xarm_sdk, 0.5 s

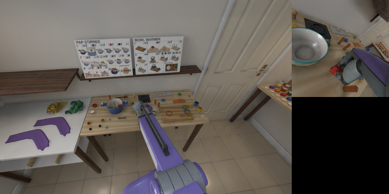R 629 -160 56, -2 -1 -100, 37 -93 0, 9, tips 15 36 121, 24 60 122, 6 60 122, -8 28 68, -16 30 59. Base. Camera 31 135 892, 66 -31 -69, -43 -90 0
arm.set_servo_cartesian([628.9, -160.0, 56.2, 179.9, 1.0, 21.7])
arm.set_gripper_position(86)
arm.move_thumb(15.1, 35.8, 121.1)
arm.move_index(23.5, 60.5, 122.5)
arm.move_middle(6.3, 59.8, 122.5)
arm.move_ring(-7.9, 28.3, 68.0)
arm.move_little(-16.3, 30.1, 58.9)
base.move(0.0, 0.0, 0.0)

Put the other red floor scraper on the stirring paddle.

arm.set_servo_cartesian([629.1, -159.9, 79.9, 179.9, 1.0, 21.7])
arm.set_gripper_position(0)
arm.move_thumb(16.3, 46.0, 117.5)
arm.move_index(22.7, 54.6, 121.1)
arm.move_middle(5.7, 54.5, 120.0)
arm.move_ring(-7.9, 28.7, 63.6)
arm.move_little(-16.2, 31.0, 57.5)
base.move(0.0, 0.1, 0.0)
